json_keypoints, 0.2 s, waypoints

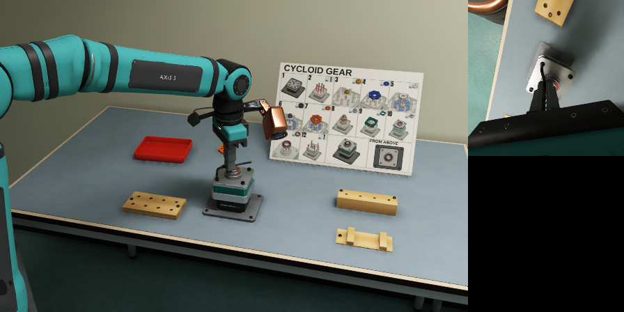R 530 -384 135, 0 0 -100, 86 52 0, 4. Camera -499 -557 749, 86 14 -49, 15 -99 -1
{"arm": {"points": [529.7, -384.1, 254.9, 519.2, -390.7, 134.9, 539.8, -378.2, 134.8]}}

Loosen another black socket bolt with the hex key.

{"arm": {"points": [533.6, -380.3, 254.5, 525.6, -387.1, 134.6, 541.2, -374.5, 134.5]}}
